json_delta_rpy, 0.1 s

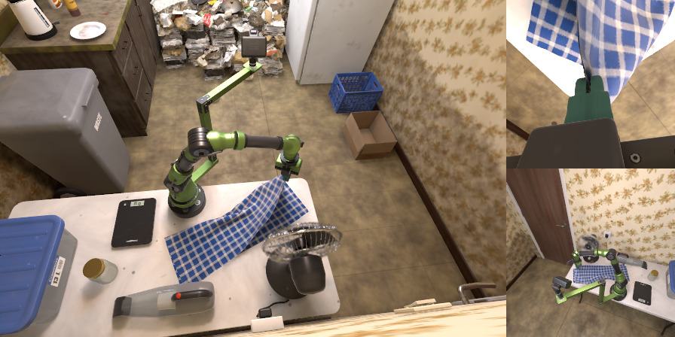R 334 297 940, 6 3 -100, -96 -28 -7, 3. Camera 534 -223 1819, -32 44 -84, 78 62 3

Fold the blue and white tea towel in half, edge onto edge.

{"arm": {"position": {"x": 8.7, "y": 2.5, "z": -13.1}, "rotation": {"roll": 0.0, "pitch": 0.0, "yaw": 1.0}, "grip": 0.00}}
